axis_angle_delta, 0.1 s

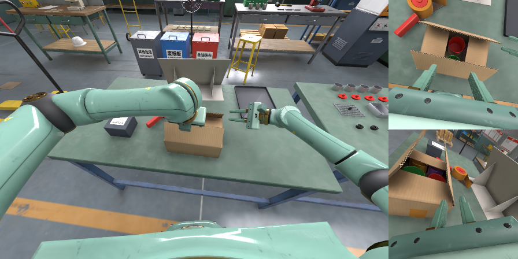R 561 -205 919, 45 81 -37, 77 -15 61, 26. L 459 -6 995, 46 -9 -88, -19 -98 0, 70. Base. Head -3 52. Camera 145 -4 1358, 61 -3 -79, -6 -100 0

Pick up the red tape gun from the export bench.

left position: 0.0 0.0 0.0
base: -0.1 -0.1 -0.4
head: -0.1 0.0
